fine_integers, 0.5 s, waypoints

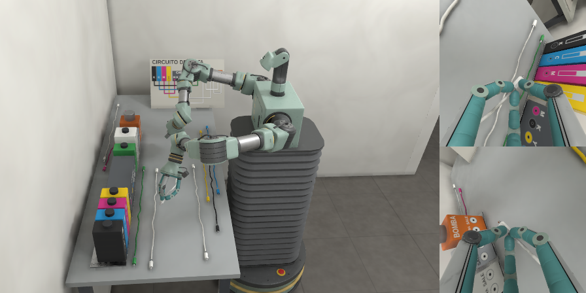R 511 -166 94, 25 -59 -77, -31 70 -64, 8, tips 0 -20 147, 7 -2 145, -8 -2 143. L 531 320 95, 29 57 -77, 35 68 64, 9, tips 0 20 147, 9 -1 142, -9 -1 142. Base. Camera 468 1548 1181, -10 -82 -56, -99 9 4
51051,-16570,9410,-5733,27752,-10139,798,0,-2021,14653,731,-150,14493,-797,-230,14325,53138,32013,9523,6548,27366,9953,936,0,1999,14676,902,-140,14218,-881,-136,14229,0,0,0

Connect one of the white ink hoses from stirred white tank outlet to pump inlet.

54199,-21906,9123,-10760,25012,-9142,624,0,-2008,14651,-508,-356,13842,459,-403,13651,55850,19228,9313,11221,24669,8923,0,0,1974,14675,-275,46,13550,204,-47,13656,-3,-18,-5
